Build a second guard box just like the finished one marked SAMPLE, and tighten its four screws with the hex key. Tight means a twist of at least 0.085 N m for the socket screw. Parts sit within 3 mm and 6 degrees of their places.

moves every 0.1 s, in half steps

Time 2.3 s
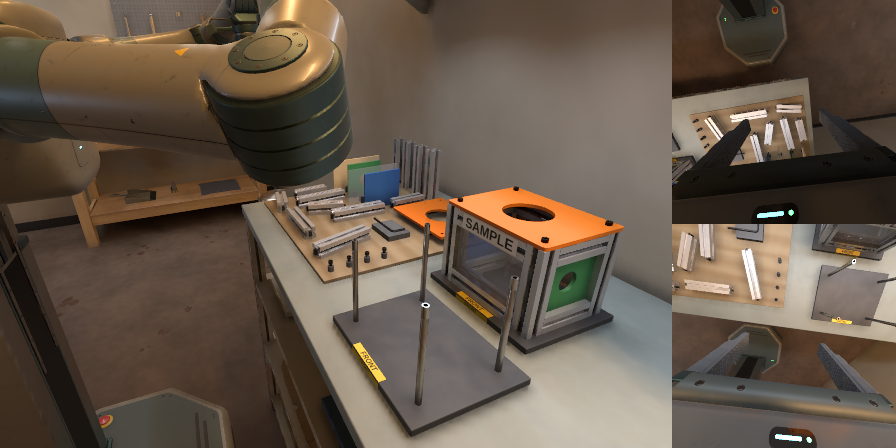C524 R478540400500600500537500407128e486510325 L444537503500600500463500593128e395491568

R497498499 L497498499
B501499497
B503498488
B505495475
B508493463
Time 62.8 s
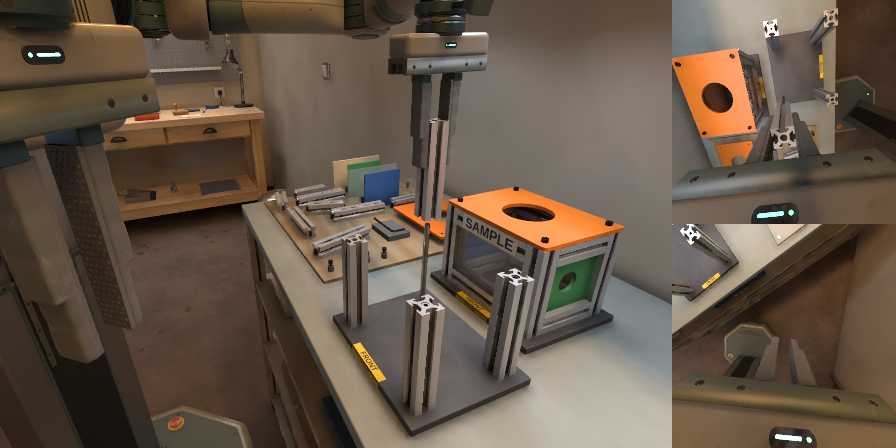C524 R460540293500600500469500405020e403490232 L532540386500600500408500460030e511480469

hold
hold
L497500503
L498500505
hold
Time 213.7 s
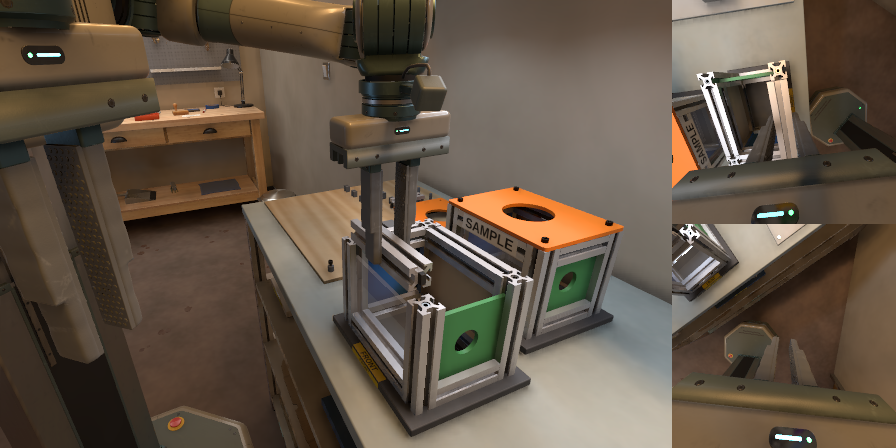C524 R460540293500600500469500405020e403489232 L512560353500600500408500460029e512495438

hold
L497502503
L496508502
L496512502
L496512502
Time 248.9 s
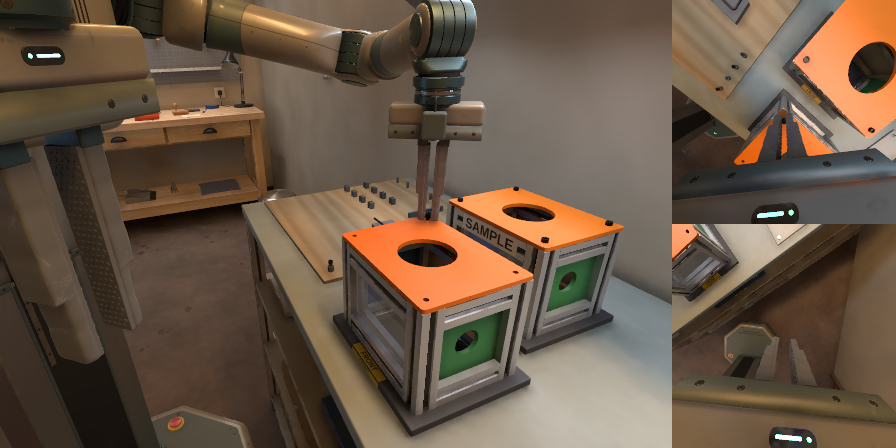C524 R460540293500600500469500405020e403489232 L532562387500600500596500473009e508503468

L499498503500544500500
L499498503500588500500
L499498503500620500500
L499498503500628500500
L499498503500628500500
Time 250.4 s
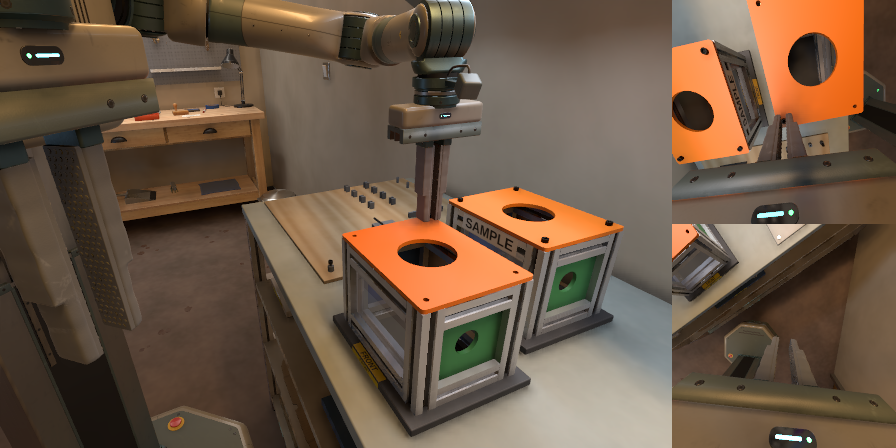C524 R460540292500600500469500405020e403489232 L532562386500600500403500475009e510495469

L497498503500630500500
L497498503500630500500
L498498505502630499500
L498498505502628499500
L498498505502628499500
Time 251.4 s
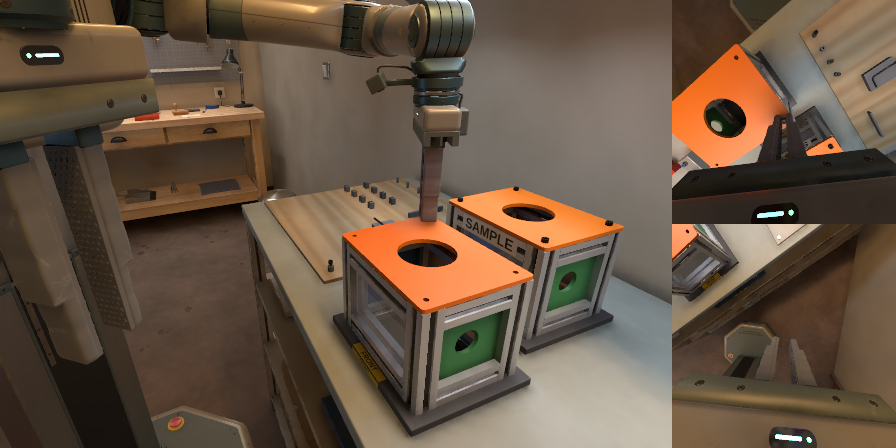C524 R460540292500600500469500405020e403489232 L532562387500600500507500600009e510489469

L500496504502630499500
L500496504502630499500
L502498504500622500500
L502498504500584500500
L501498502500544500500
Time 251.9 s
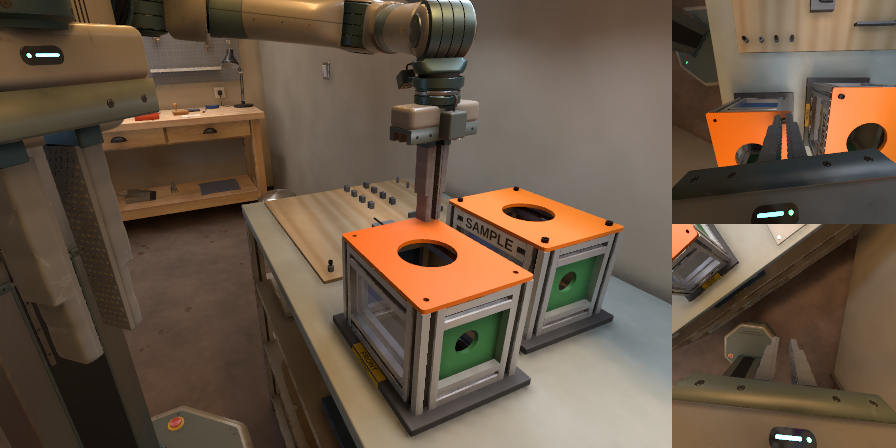C524 R460540293500600500469500405020e403489232 L532562387500600500588500547009e511488469

hold
hold
hold
L500498504499452498515e501496497
L500498504501408497508
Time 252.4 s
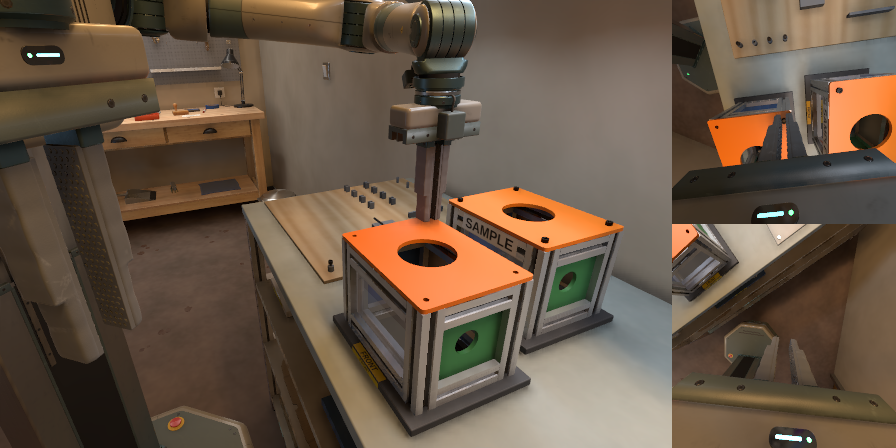C524 R460540293500600500469500405020e403489232 L532562387500600500588500547009e511487469

L500498504501376497500
L500498504500366500500
L500498504500364500500
L500498504500364500500
L498498501500364500500
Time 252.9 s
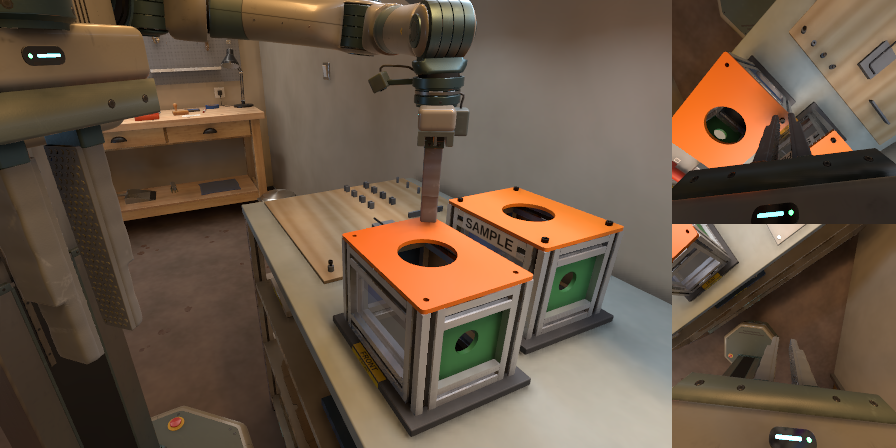C524 R460540293500600500469500405020e403489232 L533562387500600500510500600017e510489469

L496498500500366500500
L496498500500366500500
L497498499499368498500
L500498500499368498500
L498498501500368500500e500506496
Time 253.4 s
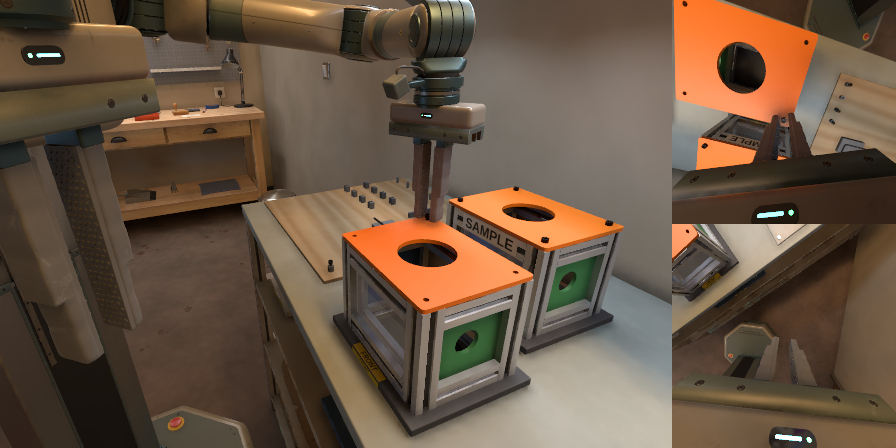C524 R460540293500600500469500405020e403489232 L532562387500600500420500560017e510492469

L499498503500366500500
L498498501500366500500
L498498501499366498500
L498500501499366498500
L499498503499366498500
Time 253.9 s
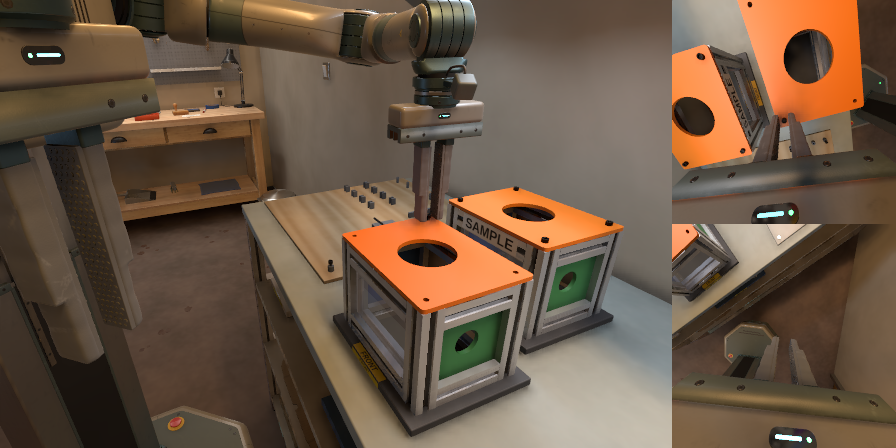C524 R460540293500600500469500405020e403489232 L532562387500600500404500472017e510494469

L497498503500368500500
L497498503500368500500
L498498501500368500500
L498500501500366500500
L498500501500366500500
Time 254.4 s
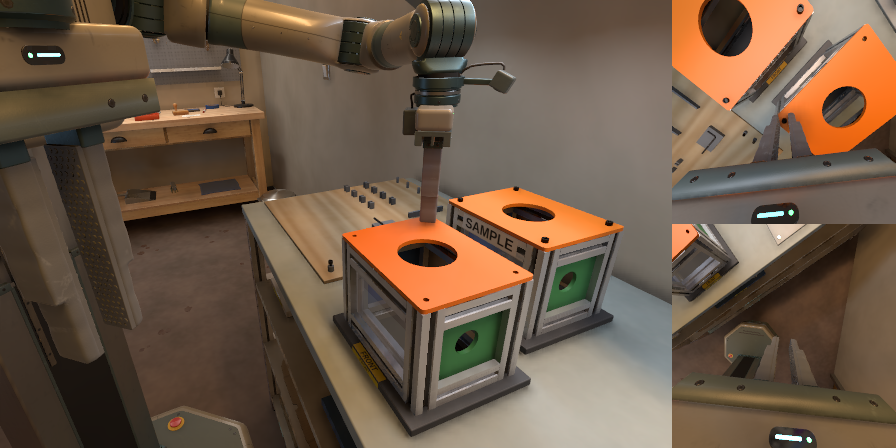C524 R460540293500600500469500405020e403489232 L532562387500600500484500401017e509498469

L499500503499366498500
L496498502499366498500
L496498502500368500500e498514495
L496496502500368500500
L498498501500368500500
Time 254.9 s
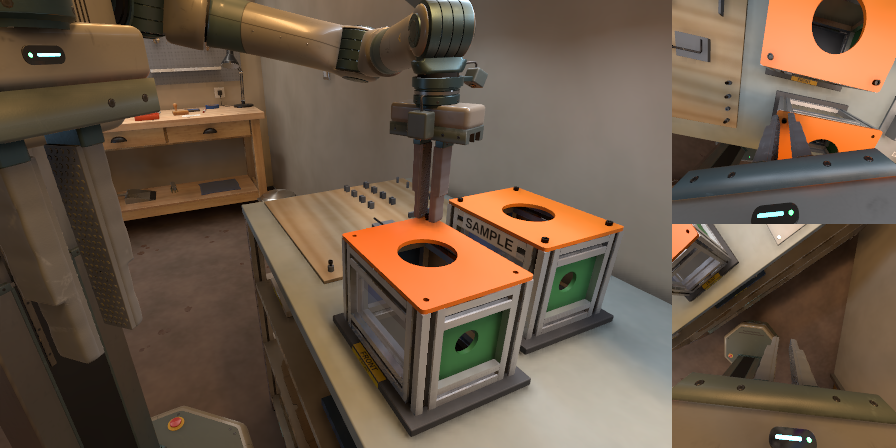C524 R460540293500600500469500405020e403489232 L532562387500600500576500435017e508502468

L498500501500374500500
L499498503500408500500
L499498503500456500483
L499498503500526500500
L498500501500584500500
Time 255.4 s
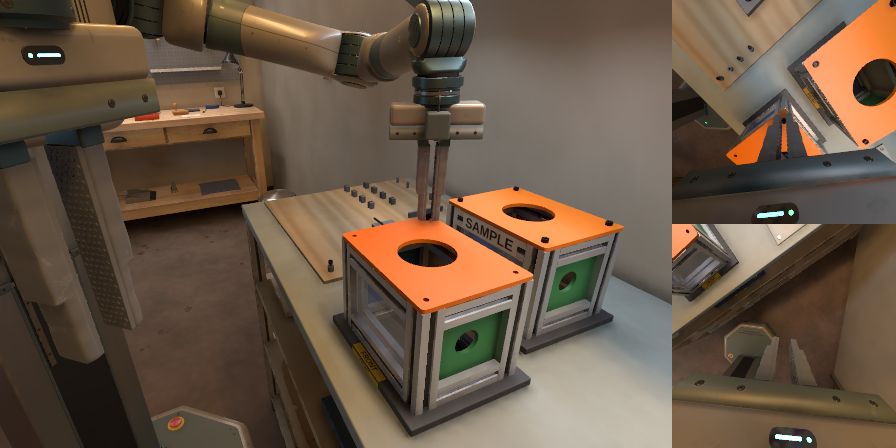C524 R460540293500600500469500405020e403489232 L532562387500600500599500484009e508504468

L498498501500620500500
L498498501500632500500
L498498501500634500500
L496498502500634500500
L496498502500634500500
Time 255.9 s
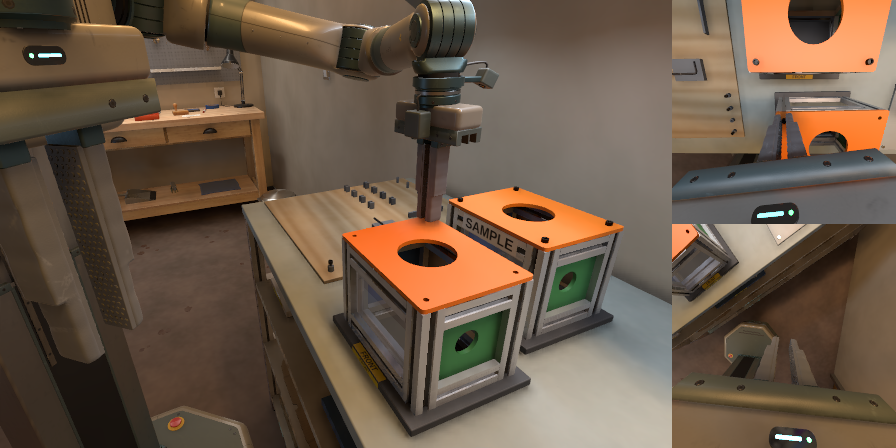C524 R460540293500600500469500405020e403489232 L532562387500600500551500414009e509500468

L496498502500634500500
L497498503500634500500
L497498503500636500500e504478500
L497498503500636500500
L497498503500634500500
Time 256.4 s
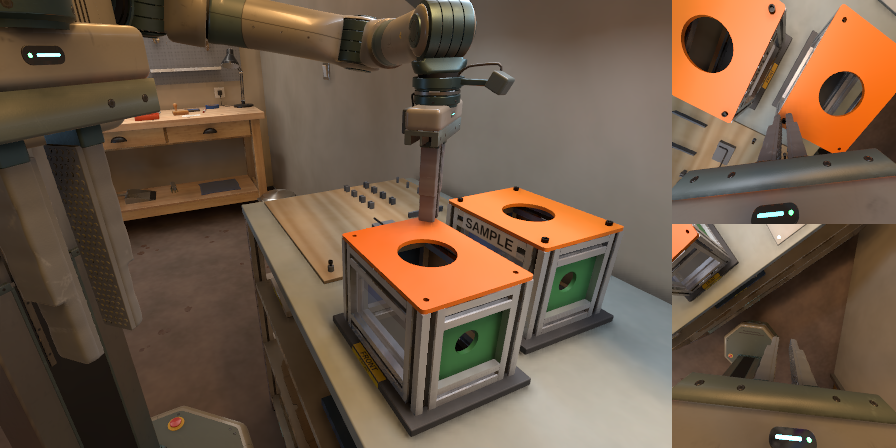C524 R460540292500600500469500405020e403489232 L532562386500600500443500418009e509496469

L497498503500634500500
L497498503500634500500
L497498503500634500500
L497498503502634499500
L497498503502634499500
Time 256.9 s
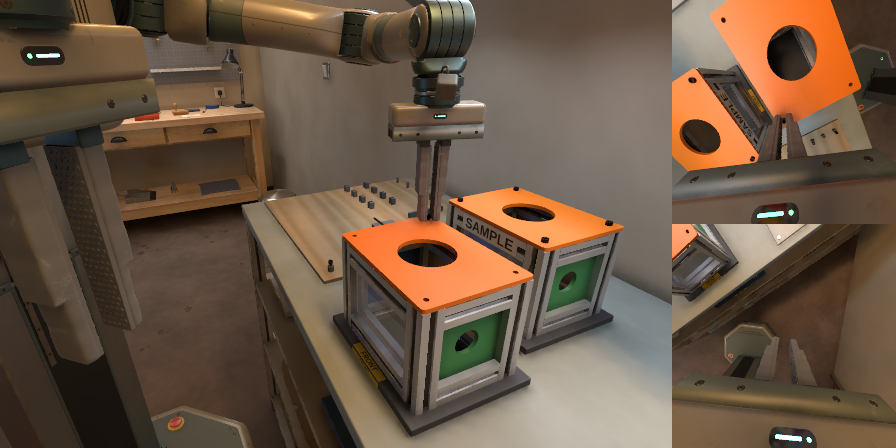C524 R460540292500600500469500405020e403489232 L532562386500600500400500506009e510493469

L500498504500636500500
L500498504500636500500
L500498504500634500500
L500498504502634499500
L501498502502634499500
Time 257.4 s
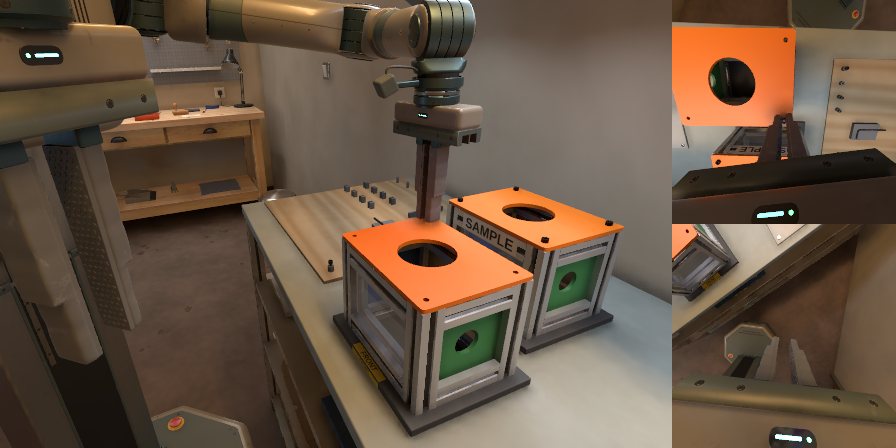C524 R460540292500600500469500405020e403489232 L532562386500600500446500584009e510491469

L501498502502634499500
L499498503500634500500
L499498503500634500500e503484497
L499498503500634500500
L499498503500634500500
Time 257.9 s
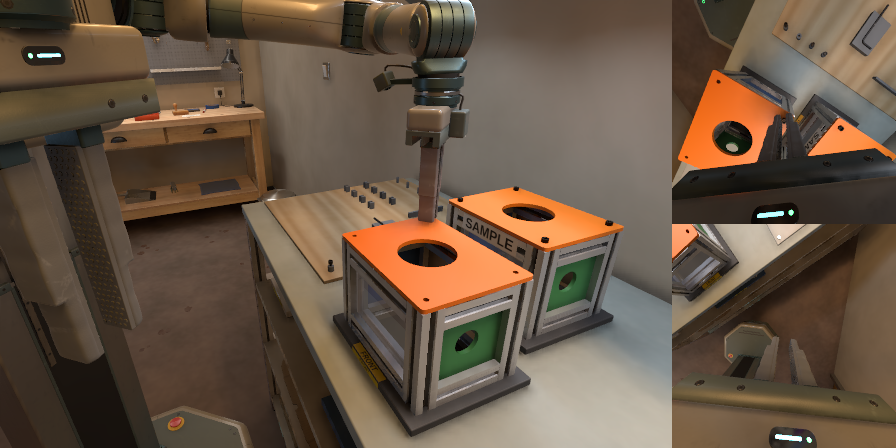C524 R460540293500600500469500405020e403489232 L532562387500600500553500585009e511488469

L498498501500628500500
L498498501499590498500
hold
hold
L498498501500502500500
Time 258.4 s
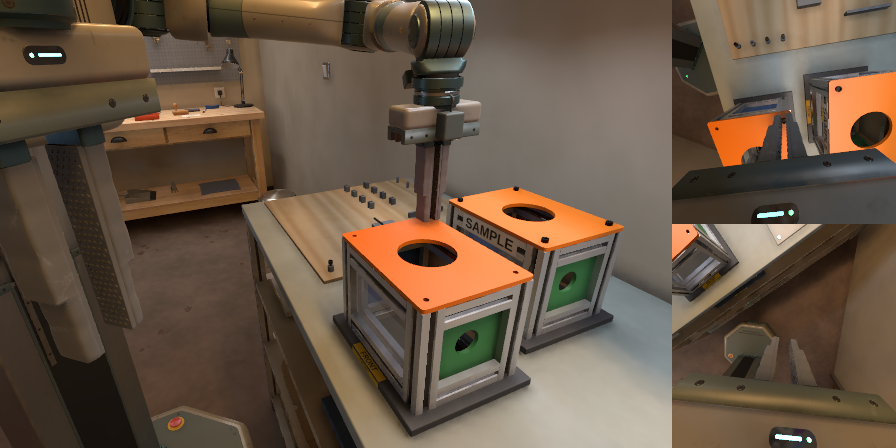C524 R460540293500600500469500405020e403489232 L532562387500600500592500540009e511487469

hold
hold
L498498501500454500515
L498498501500410500508
L498498501500378500500
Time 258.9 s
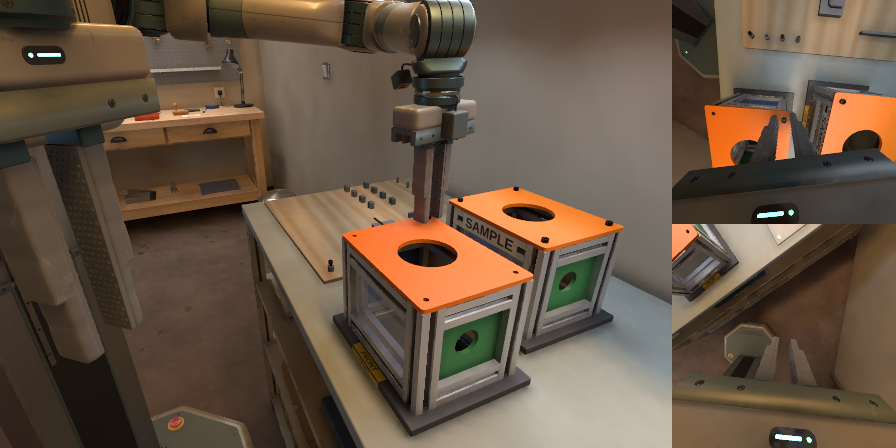C524 R460540293500600500469500405020e403489232 L532562386500600500574500567017e511487469

L496498502500370500500
L497498503500366500500
L499498503500366500500
L499498503500366500500e499506498
L499498503500366500500
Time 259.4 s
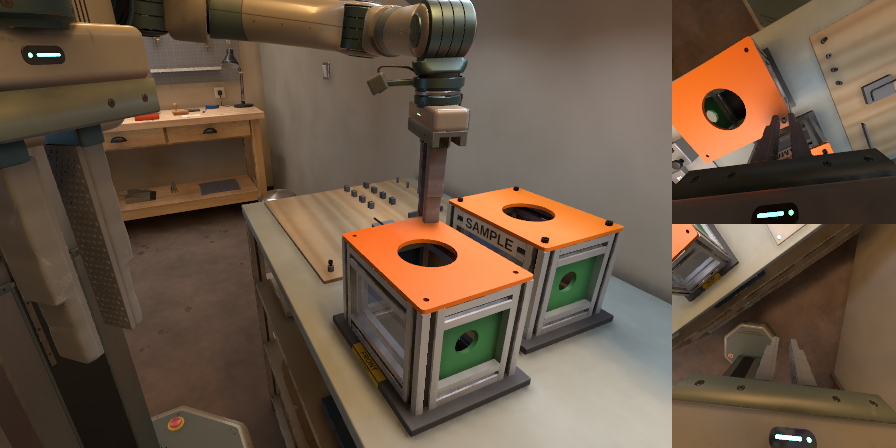C524 R460540293500600500469500405020e403489232 L532562387500600500491500600017e511490469

L499498503499366498500
L499498503499366498500
L499498503499368498500
L498498501498368501500
L496500502498366501500
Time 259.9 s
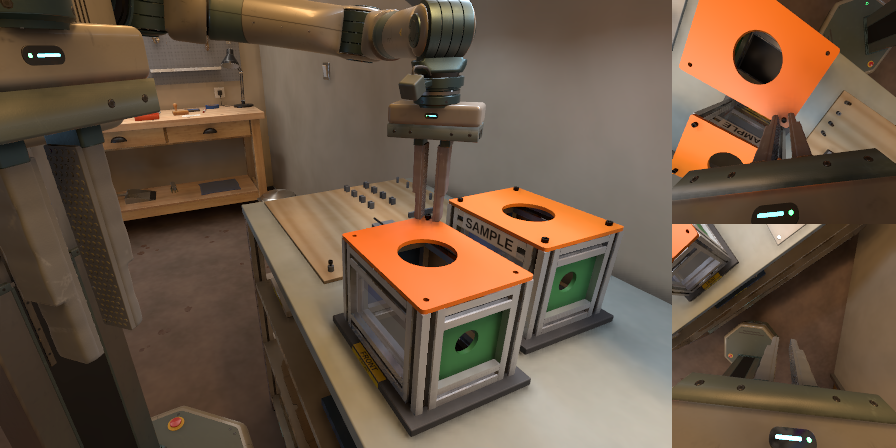C524 R460540293500600500469500405020e403489232 L532562387500600500406500535017e510492469

L498498501500366500500
L499498503500366500500
L498498501500366500500e499512494
L498498501500366500500
L498498501500368500500
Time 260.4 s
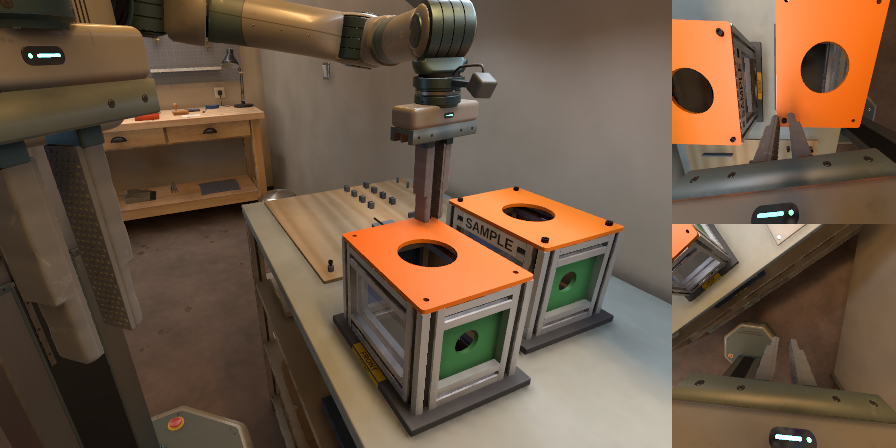C524 R460540293500600500469500405020e403489232 L532562387500600500416500446017e510495469

L499498503500368500500
L499498503500366500500
L497500503500366500500
L496498502500366500500
L496498502502368499500e498510496
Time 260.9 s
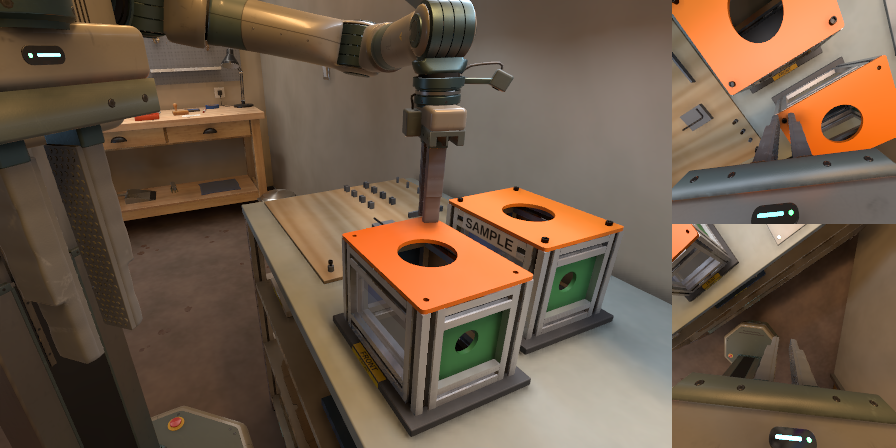C524 R460540293500600500469500405020e403489232 L532562387500600500513500401017e509499469

L498498501500368500500
L499500503500366500500
L499500503500366500500
L499498503500366500500
L498498501500374500500
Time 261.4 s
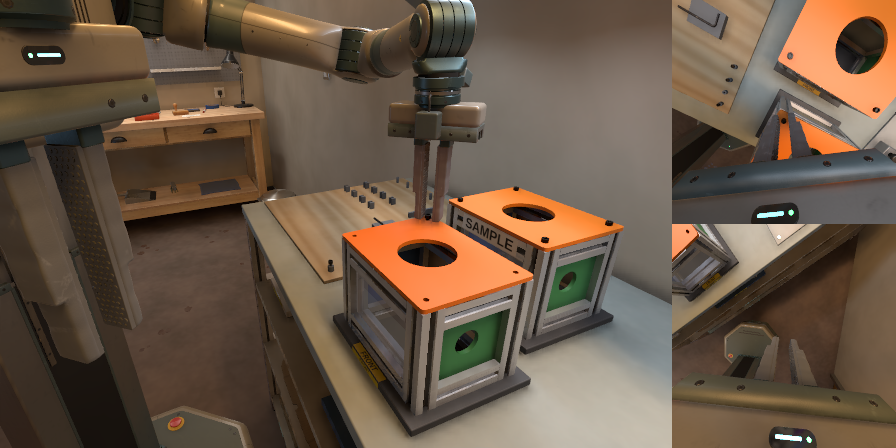C524 R460540293500600500469500405020e403489232 L533562387500600500587500451017e508502468

L496498502500410500500
L496498502502458499483
L498498501500526500500
L498498501500584500500
L498498501500620500500
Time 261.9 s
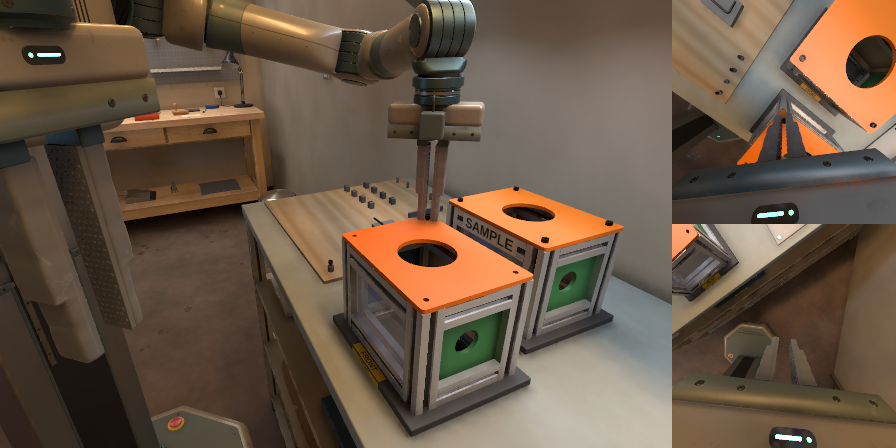C524 R460540293500600500469500405020e403489232 L532562387500600500591500458008e508503468

L498498501500632500500
L498498501500634500500
L498498501500634500500
L499498503500634500500
L497498503500634500500
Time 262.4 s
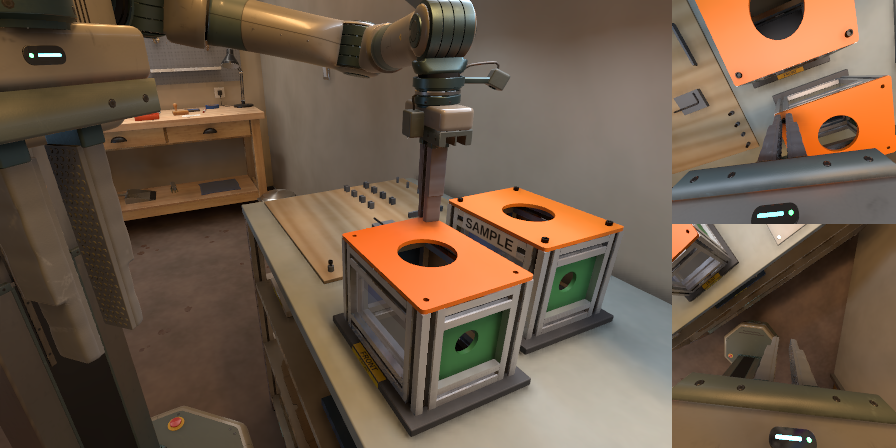C524 R460540293500600500469500405020e403489232 L532562387500600500511500401008e509499468

L497498503500634500500
L497498503500634500500
L497498503500634500500
L499498503500634500500e505476498
L499498503500636500500
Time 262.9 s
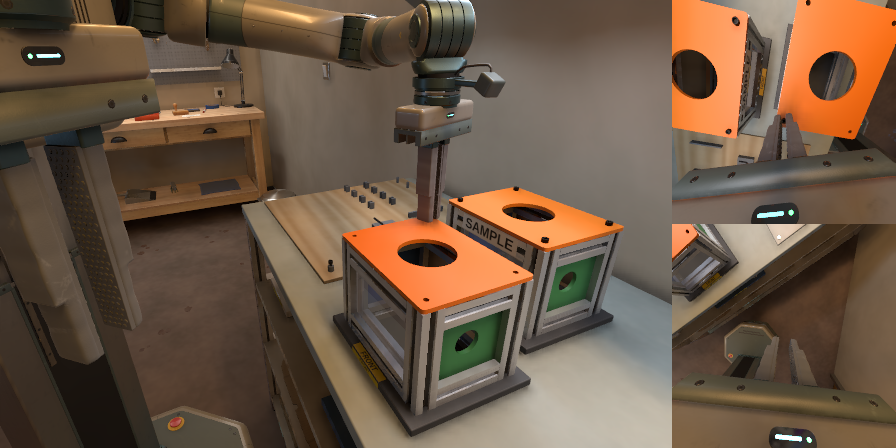C524 R460540293500600500469500405020e403489232 L532562386500600500420500440008e510495469

L499498503500636500500
L500498504500634500500
L500496504500634500500
L500496504500634500500
L500496504502634499500
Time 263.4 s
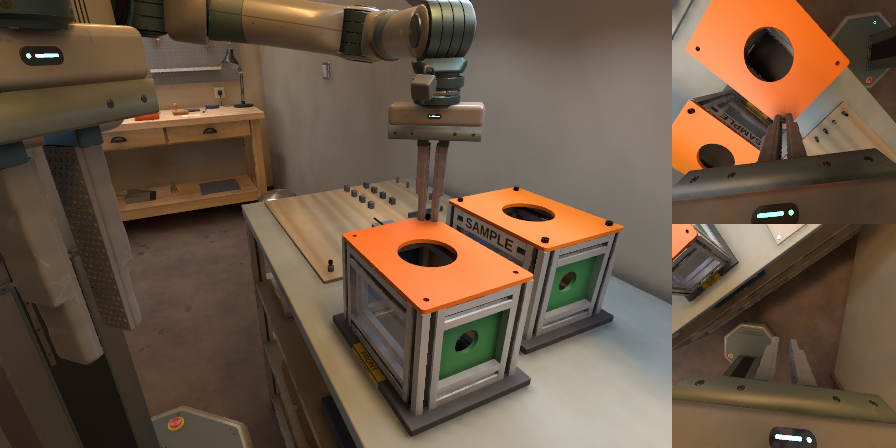C524 R460540292500600500469500405020e403489232 L532562386500600500404500529008e510492469

L500496504502634499500
L500496504500634500500
L500496504500634500500
L502496504499634498500
L502496504501634497500
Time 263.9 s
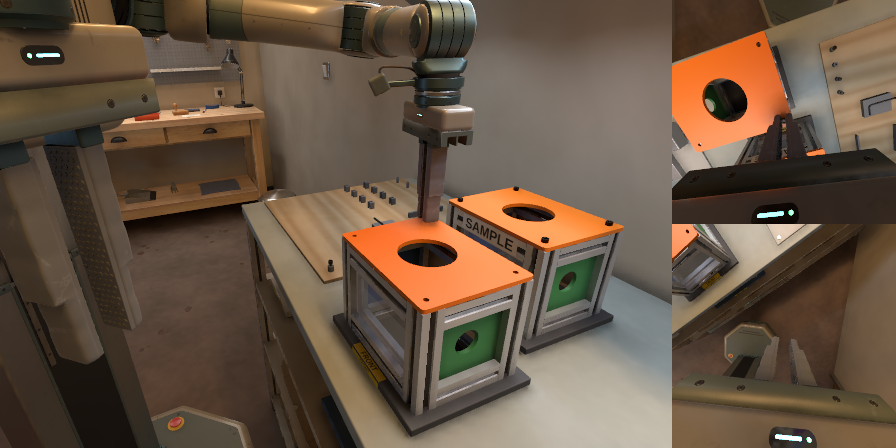C524 R460540292500600500469500405020e403489232 L532562387499600500476500597008e510490469

L502496504501634497500
L502496504501636497500
L501496502500636500500
L501496502500634500500
L501496502499626498500e503486492
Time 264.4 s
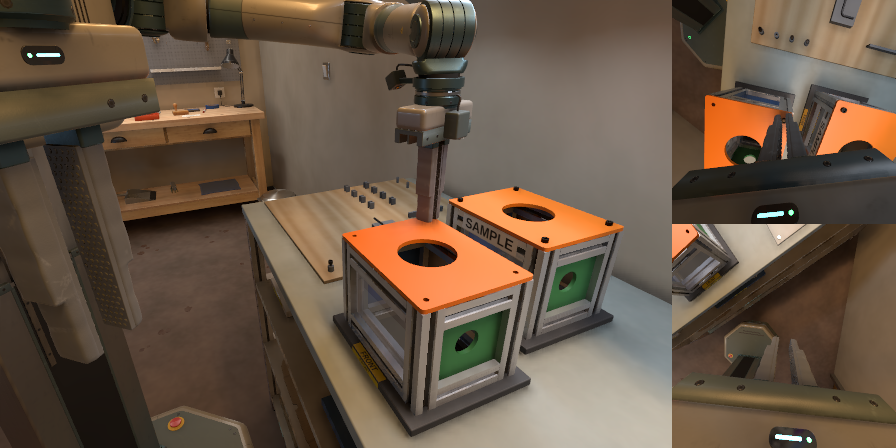C524 R460540293500600500469500405020e403489232 L532562387499600500578500563008e511488469

L501496502499588498500
L501496502499546498500
hold
hold
hold
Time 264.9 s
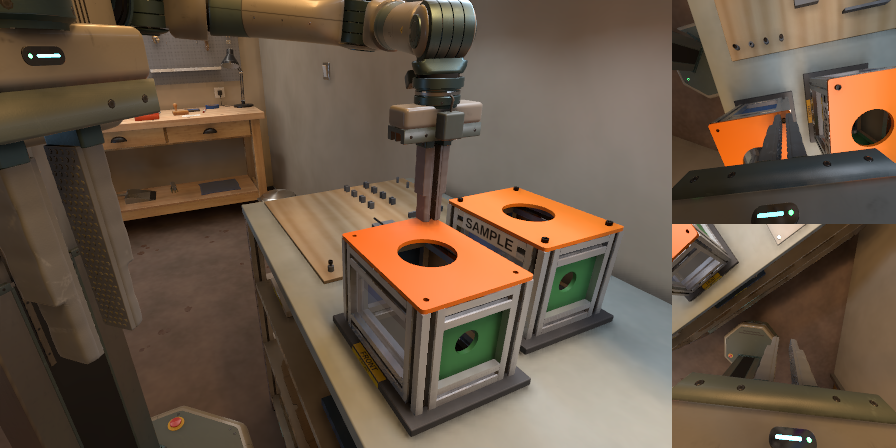C524 R460540293500600500469500405020e403489232 L532562387500600500593500537008e511486469

L501496502499452498515
L501496502499406498509
L498498501500374500500
L496498502500368500500
L496498502500366500500
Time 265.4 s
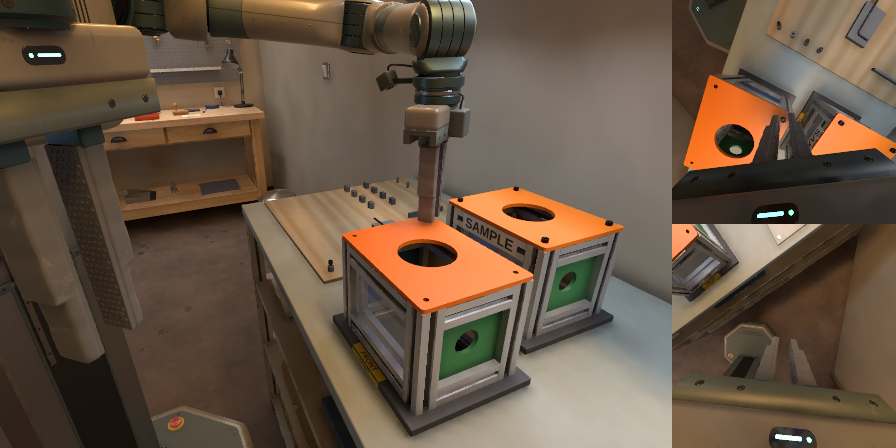C524 R460540293500600500469500405020e403489232 L533562387500600500552500586017e511488469

L496498502500366500500
L498500501500366500500
L498500501500366500500e500508496
L498500501500366500500
L498496501500366500500
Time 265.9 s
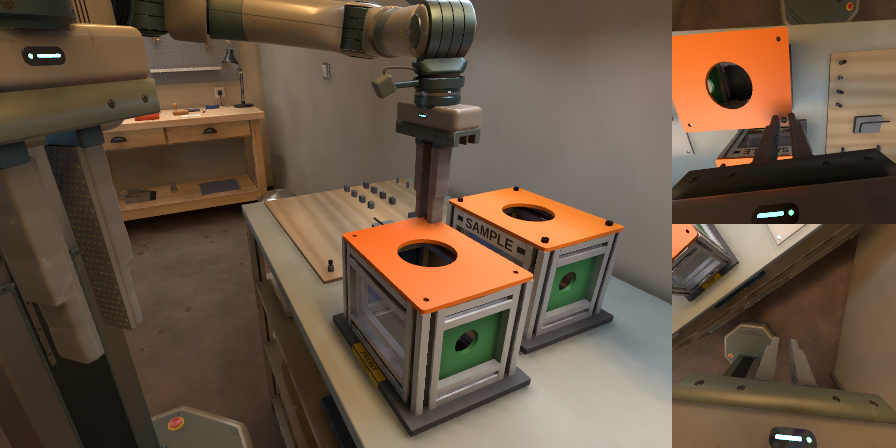C524 R460540293500600500469500405020e403489232 L533562387500600501444500583017e510490469

L496498502500366500500
L496498502499366498500
L497500503499366498500
L497498503499366498500
L499498503498366501500
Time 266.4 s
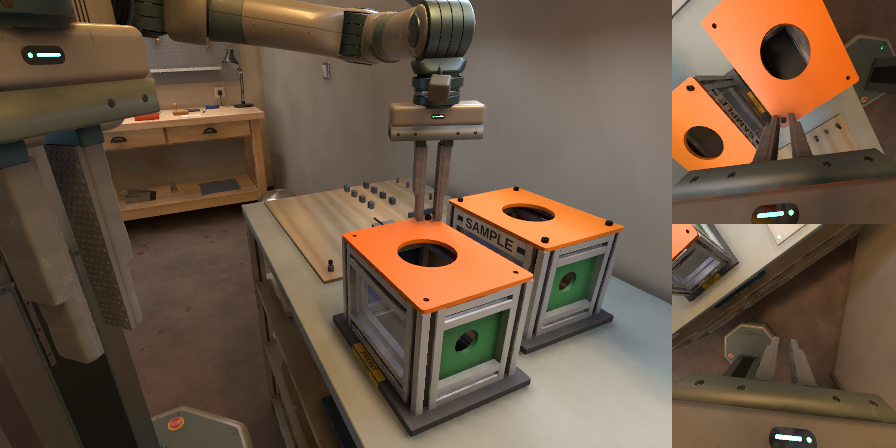C524 R460540293500600500469500405020e403489232 L532562387500600500400500495017e510493469

L498498501498366501500
L498498501500366500500e499510494
L496500502500366500500
L499498503500366500500
L499498503500366500500
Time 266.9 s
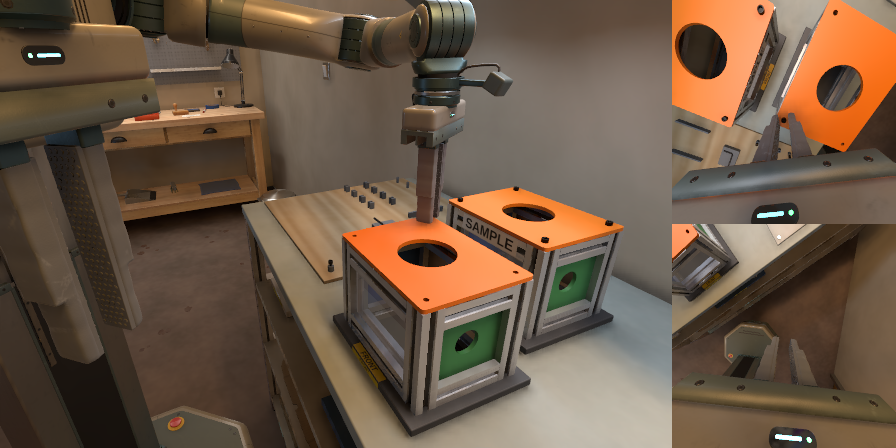C524 R460540293500600500469500405020e403489232 L532562387500600500453500412017e509496469

L499498503500366500500
L498500501500366500500
L498498501502366499500
L498498501502366499500
L498498501500366500500
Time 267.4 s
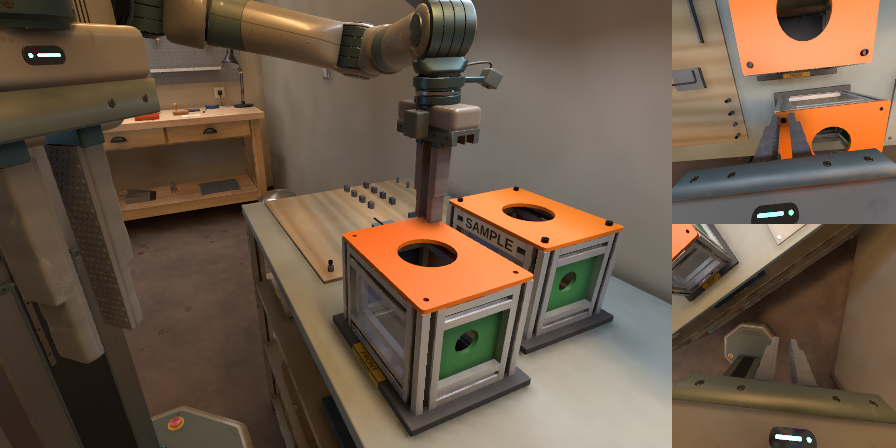C524 R460540293500600500469500405020e403489232 L532562386500600500552500415017e509500468

L499500503500366500500
L499498503499366498500e498514495
L497500503500372500500
L497498503500408500500
L497498503500456500483
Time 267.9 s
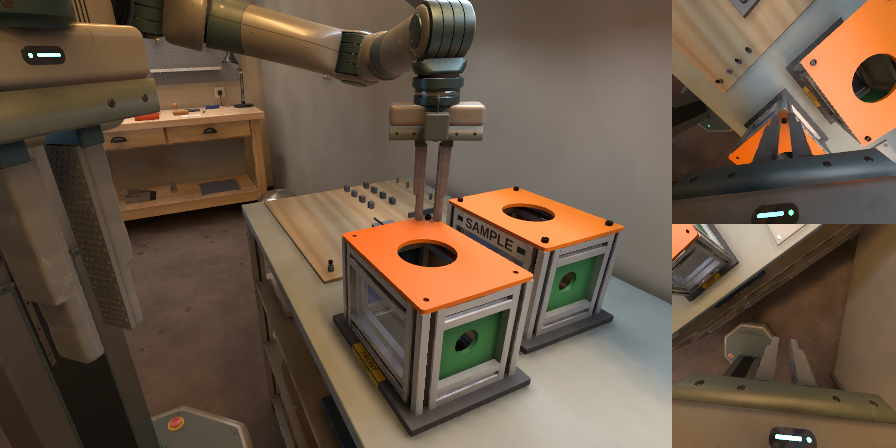C524 R460540293500600500469500405020e403489232 L532562387500600500599500487012e508504468

L498498501500528500500
L498498501500584500500
L498498501500620500500
L498498501500632500500
L498498501500634500500
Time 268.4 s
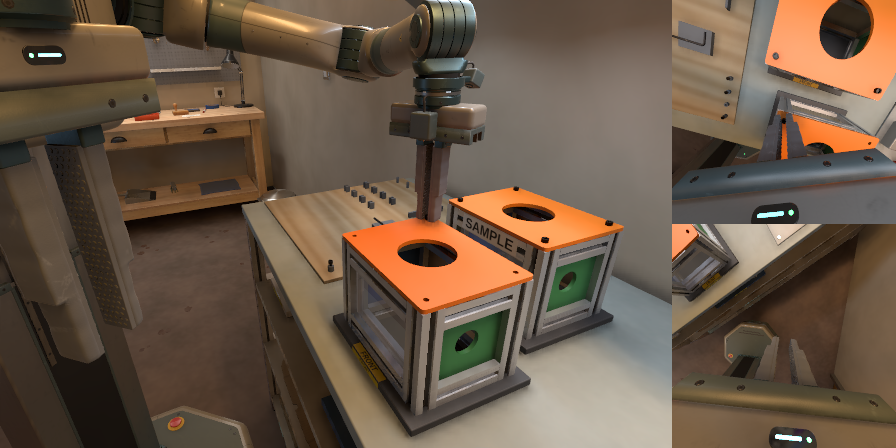C524 R460540293500600500469500405020e403489232 L532562387500600500567500426009e508501468

L498498501500634500500
L496498502500634500500
L497496503500634500500
L497496503500634500500
L497496503500634500500
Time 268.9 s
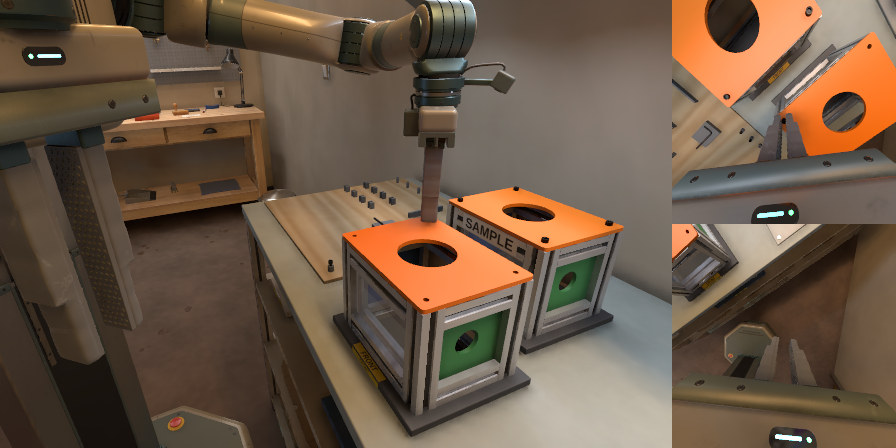C524 R460540292500600500469500405020e403489232 L533562386500600500471500404009e509498469

L497496503500636500500
L497496503500636500500e504482498
L497496503500634500500
L497496503500634500500
L497496503500634500500
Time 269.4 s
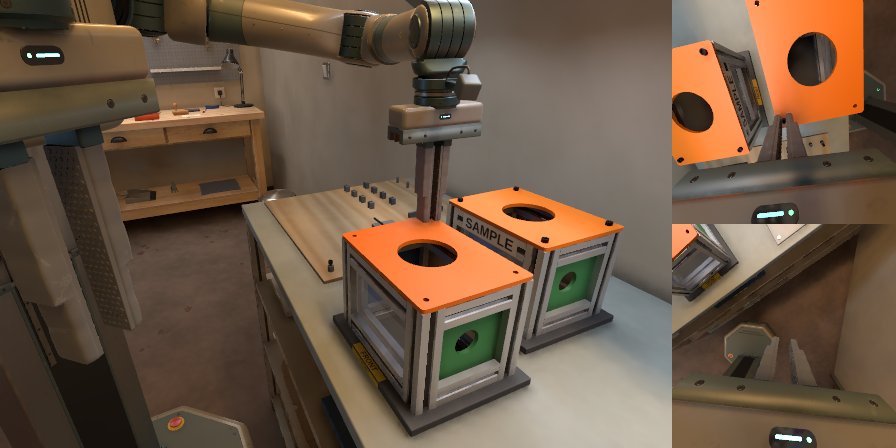C524 R460540292500600500469500405020e403489232 L532562386500600500406500466009e510494469

L498496505500634500500
L498496505500634500500
L498496505500634500500
L500496504502634499500
L500496504502634499500
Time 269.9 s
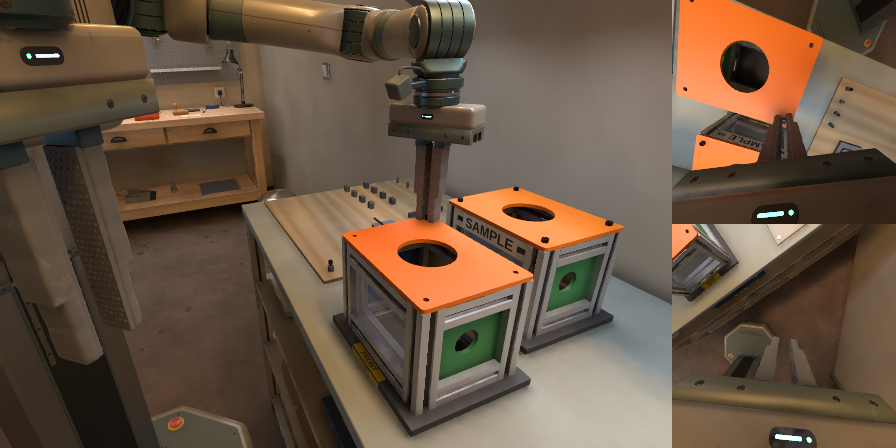C524 R460540292500600500469500405020e403489232 L532562386500600500430500571009e510492469

L500496504502634499500
L500496504500636500500e504484494
L500496504500636500500
L500496504500634500500
L499496503501634497500
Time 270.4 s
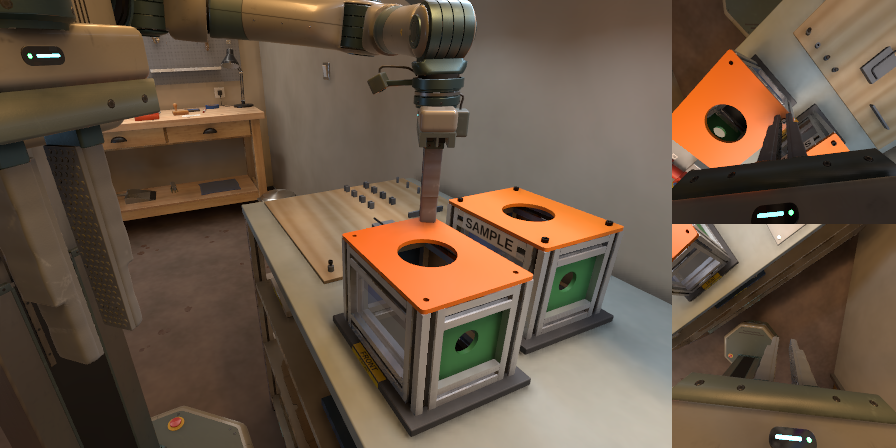C524 R460540292500600500469500405020e403489232 L532562387499600500526500597009e511489469

L499496503499634498500
L499496503499634498500
L499494503500626500500
L499494503500588500500
L498494501500546500500
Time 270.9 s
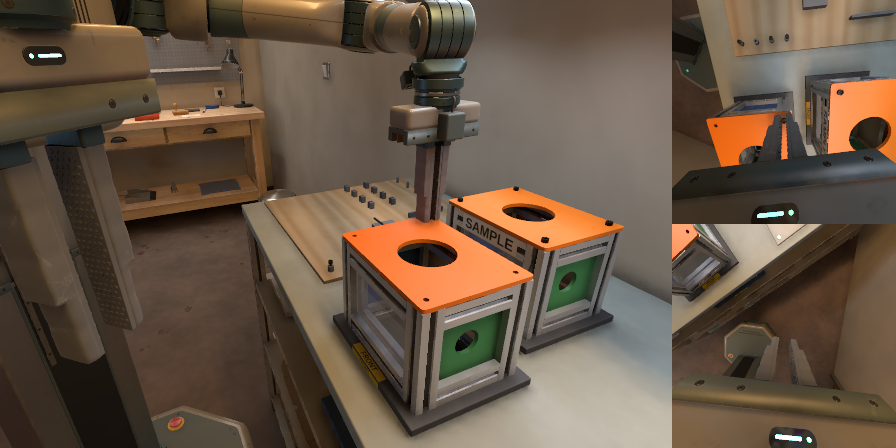C524 R460540293500600500469500405020e403489232 L532562387500600500589500545009e511487469

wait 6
L497492499
hold
hold
L497492499499454498514
L497492499499408498508e501498497
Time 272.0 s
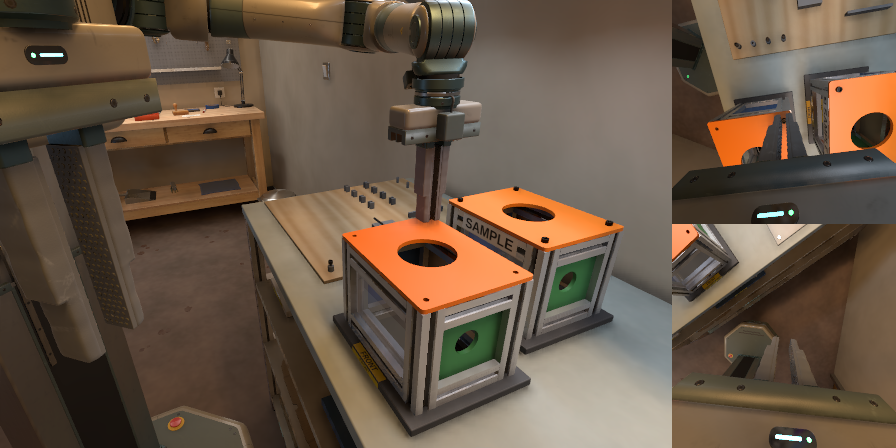C524 R460540293500600500469500405020e403489232 L532562387500600500589500545017e511487469

L498494501500376500500
L497500503500368500500
L499500503500366500500
L497500503500366500500
L497500503498368501500
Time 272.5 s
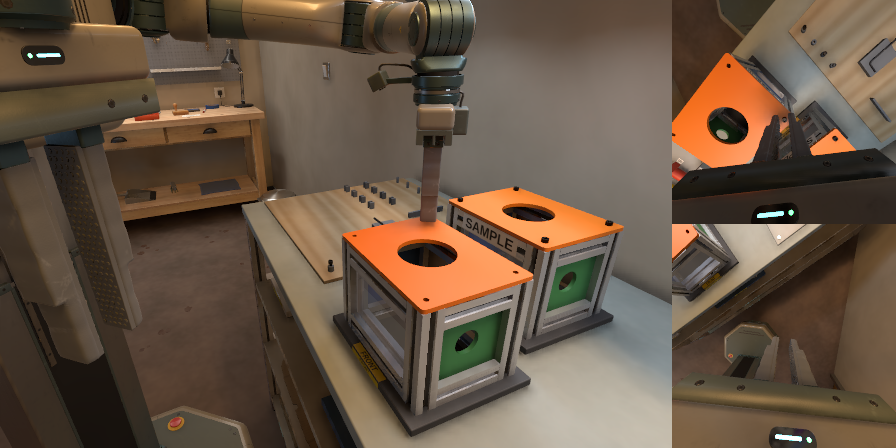C524 R460540293500600500469500405020e403489232 L532562386500600500512500599017e511488469

L498498501498368501500
L498498501500366500500
L498498501500366500500
L499498503500366500500
L499498503499366498500
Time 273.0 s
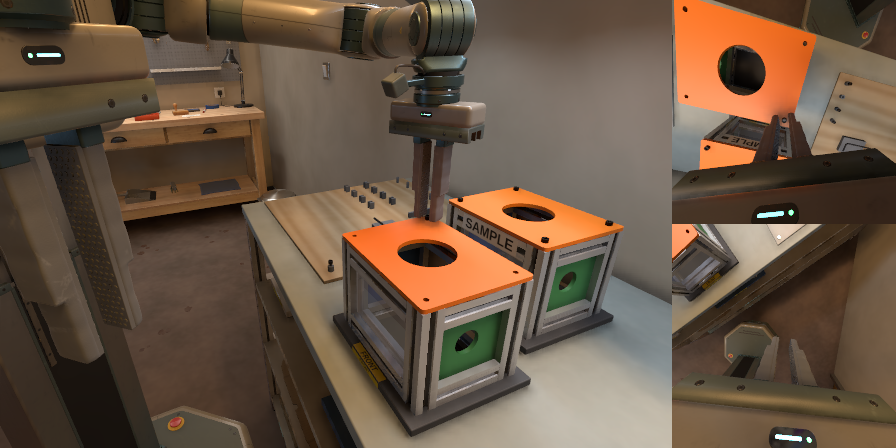C524 R460540293500600500469500405020e403489232 L532561386500600500421500562017e510491469

L499498503500366500500e499506498
L496498502500366500500
L498498501500366500500
L496500502499366498500
L499500503499366498500
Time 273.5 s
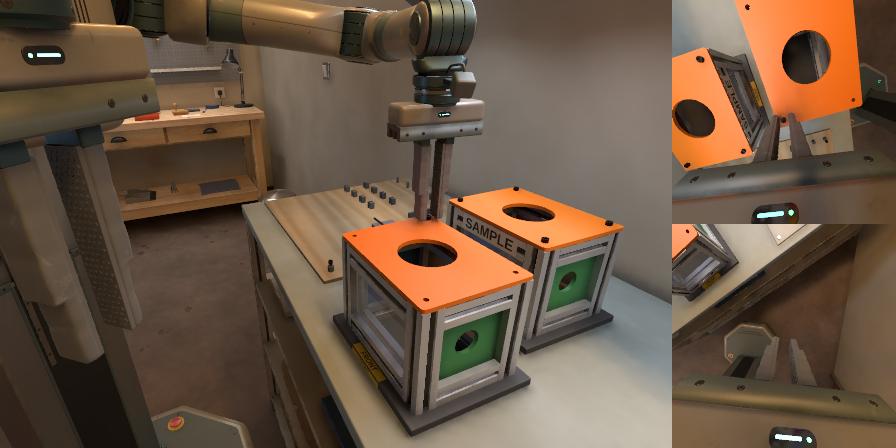C524 R460540293500600500469500405020e403489232 L532561386500600500403500474017e510493469

L499498503499368498500
L499498503500368500500
L496498502500366500500
L498498501500366500500
L498498501499366498500
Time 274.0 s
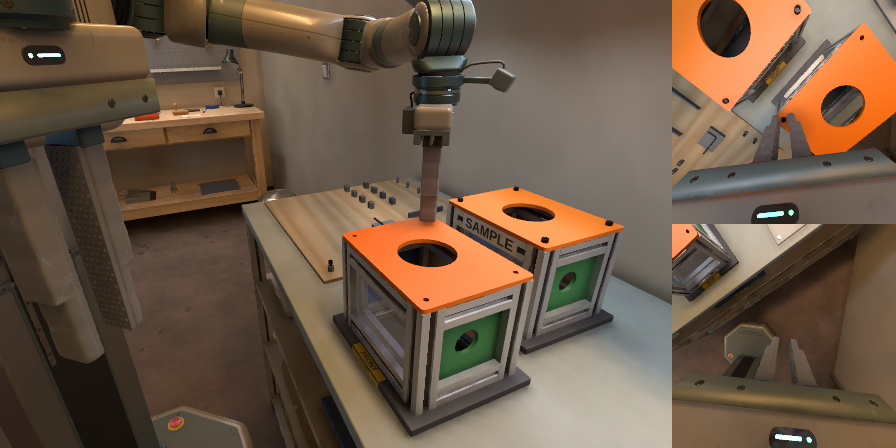C524 R460540293500600500469500405020e403489232 L532562386500600500472500404017e509497468

L499500503499366498500
L497500503500366500500
L499498503498366501500e498514495
L499498503500366500500
L499498503500366500500
